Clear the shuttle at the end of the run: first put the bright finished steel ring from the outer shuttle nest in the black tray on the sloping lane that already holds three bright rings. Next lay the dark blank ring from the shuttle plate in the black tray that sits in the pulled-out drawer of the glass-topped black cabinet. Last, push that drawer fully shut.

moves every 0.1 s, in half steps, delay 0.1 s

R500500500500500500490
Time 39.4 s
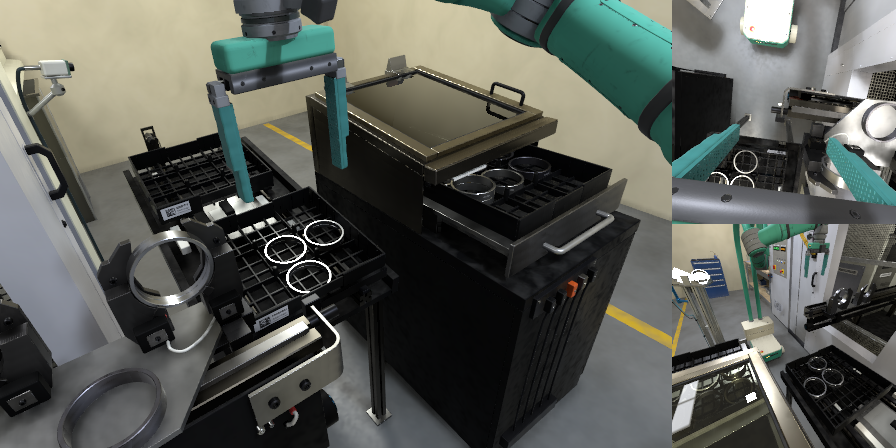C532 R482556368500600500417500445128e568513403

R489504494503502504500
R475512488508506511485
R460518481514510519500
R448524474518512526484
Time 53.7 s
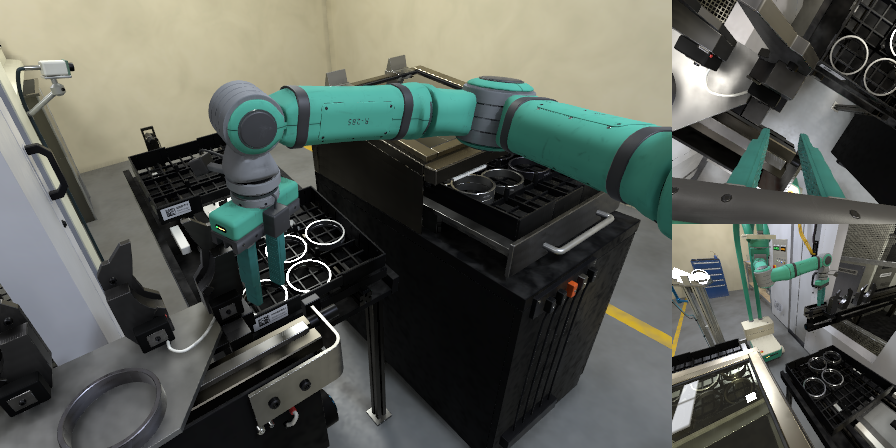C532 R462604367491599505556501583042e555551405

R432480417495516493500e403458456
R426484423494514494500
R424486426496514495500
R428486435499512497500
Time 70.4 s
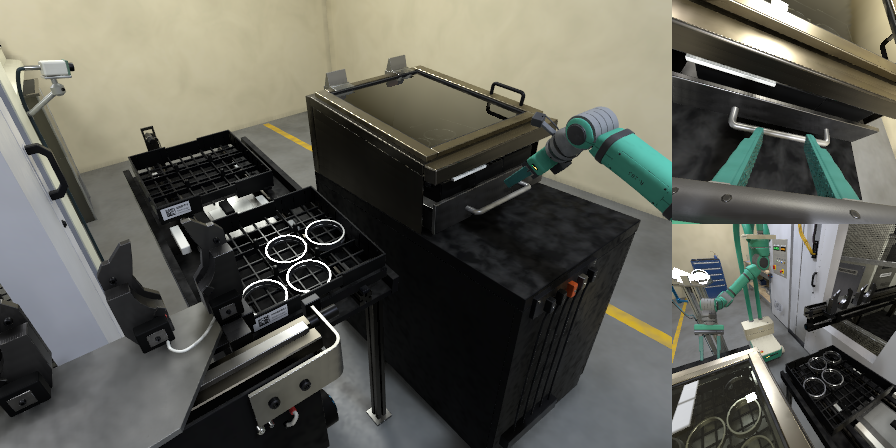C532 R613630499483571569583472549060e655606362

hold
hold
hold
hold
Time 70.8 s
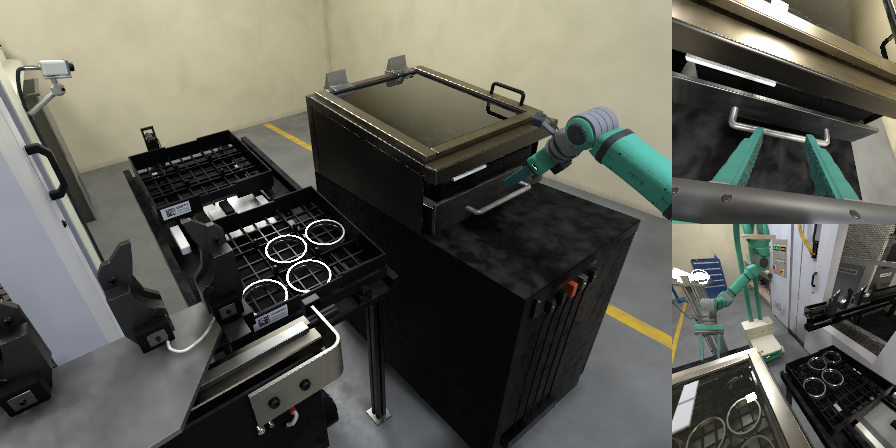C532 R613630499483571569583472549060e655606362

hold
hold
hold
hold
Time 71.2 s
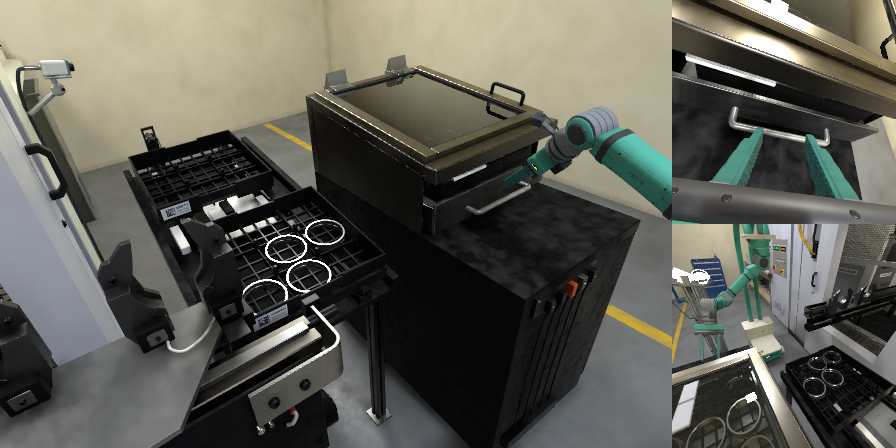C532 R613630499483571569583472549060e655606362

done
